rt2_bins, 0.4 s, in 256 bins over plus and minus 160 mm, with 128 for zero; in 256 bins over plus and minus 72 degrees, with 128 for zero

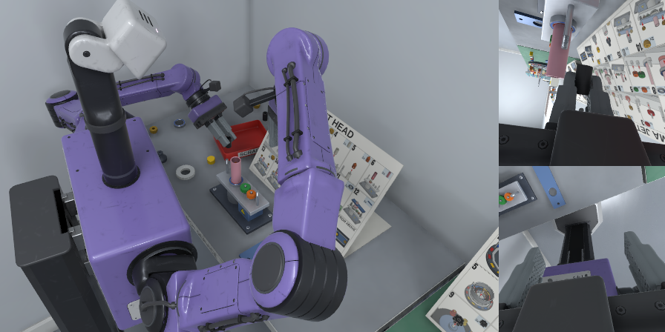R 341 -110 444, 0 0 -100, 0 -100 0, 94. L 366 273 176, 32 -74 -58, 92 39 1, 17. Base. Camera 24 -637 1014, 29 65 -70, 91 -41 0

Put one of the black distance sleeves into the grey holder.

0 128 128 128 128 128 128 0 123 120 118 128 128 128 254 128 128 128
